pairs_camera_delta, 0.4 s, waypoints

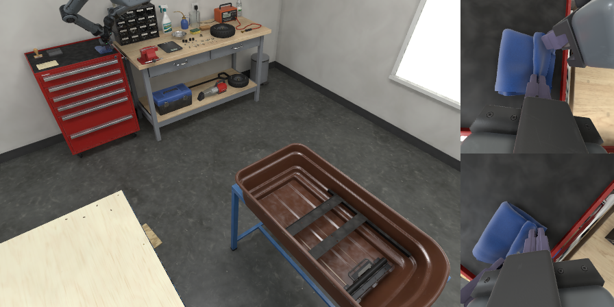R -1105 -977 2612, -41 64 64, 10 -67 73, 5. L -1067 -918 2549, -29 19 94, 83 -43 35, 4. Base. Camera 2049, 0 -74 -68

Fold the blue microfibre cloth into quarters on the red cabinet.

R: position x=+0 y=-3 z=+5 rotation rx=+0.1 ry=+0.1 rz=+0.2 grip=+25 | L: position x=+0 y=+2 z=+1 rotation rx=-0.1 ry=+0.0 rz=+0.0 grip=+26 | base forward=+0 left=+0 turn_left=+0.0
